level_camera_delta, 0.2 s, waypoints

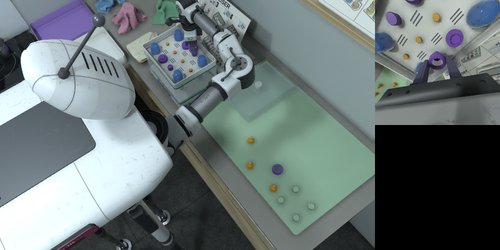R -106 1059 988, 0 100 0, 0 0 100, 41. Base. Camera 1261, -11 86 50, 99 12 0

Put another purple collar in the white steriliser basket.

R500528498501501500490 B500500500
